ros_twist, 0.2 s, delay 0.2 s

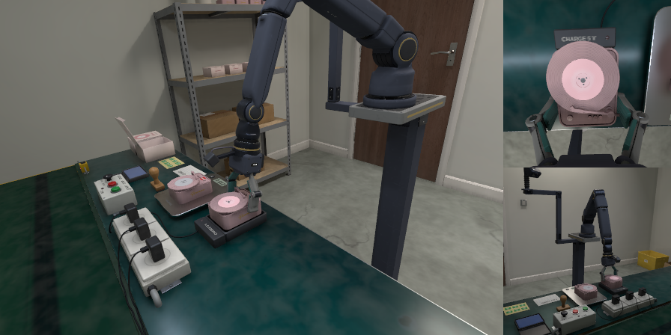R 555 -114 54, 22 -1 -98, 0 -100 1, 85. Camera 861 389 407, -52 -75 -41, -80 60 -8

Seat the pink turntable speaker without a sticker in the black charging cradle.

twist: {linear: {x: 0.001, y: 0.000, z: -0.024}, angular: {x: 0.00, y: 0.00, z: 0.00}}
gripper: {position: 0.074}
